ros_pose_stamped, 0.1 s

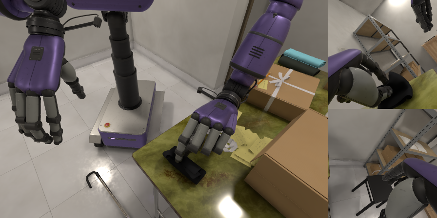R 751 34 915, 0 0 -100, 100 0 0, 168, tips 26 -19 216, 37 182 218, 7 183 219, -22 184 213, -49 181 180. L 814 436 810, 63 -37 -68, -59 35 -73, 0, tips 39 -79 214, 41 -111 220, 11 -76 130, -17 -71 116, -37 -68 104. Camera 1140 381 1355, -71 -5 -71, -9 100 1
right_pose: {position: {x: 0.7509, y: 0.0337, z: 0.9149}, orientation: {x: 0.707, y: 0.707, z: 0.000, w: 0.000}}
right_gripper: {position: 0.1680}
right_thumb: {thumb_x: 0.0262, thumb_y: -0.0185, thumb_z: 0.2162}
right_index: {index_x: 0.0368, index_y: 0.1824, index_z: 0.2183}
right_middle: {middle_x: 0.0070, middle_y: 0.1831, middle_z: 0.2193}
right_ring: {ring_x: -0.0219, ring_y: 0.1838, ring_z: 0.2128}
right_little: {little_x: -0.0491, little_y: 0.1807, little_z: 0.1800}
left_pose: {position: {x: 0.8142, y: 0.4360, z: 0.8104}, orientation: {x: -0.454, y: 0.796, z: -0.346, w: 0.199}}
left_gripper: {position: 0.0000}
left_thumb: {thumb_x: 0.0391, thumb_y: -0.0786, thumb_z: 0.2143}
left_index: {index_x: 0.0407, index_y: -0.1114, index_z: 0.2197}
left_middle: {middle_x: 0.0105, middle_y: -0.0761, middle_z: 0.1301}
left_ring: {ring_x: -0.0172, ring_y: -0.0707, ring_z: 0.1161}
left_little: {little_x: -0.0374, little_y: -0.0679, little_z: 0.1045}

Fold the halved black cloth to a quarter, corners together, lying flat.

right_pose: {position: {x: 0.7507, y: 0.0336, z: 0.9143}, orientation: {x: 0.707, y: 0.707, z: 0.000, w: 0.000}}
right_thumb: {thumb_x: 0.0261, thumb_y: -0.0185, thumb_z: 0.2162}
right_index: {index_x: 0.0369, index_y: 0.1823, index_z: 0.2183}
left_pose: {position: {x: 0.8115, y: 0.4376, z: 0.8043}, orientation: {x: -0.454, y: 0.797, z: -0.346, w: 0.199}}
left_thumb: {thumb_x: 0.0395, thumb_y: -0.0902, thumb_z: 0.2096}
left_index: {index_x: 0.0389, index_y: -0.0973, index_z: 0.2154}
left_ring: {ring_x: -0.0173, ring_y: -0.0709, ring_z: 0.1167}
left_little: {little_x: -0.0370, little_y: -0.0684, little_z: 0.1041}
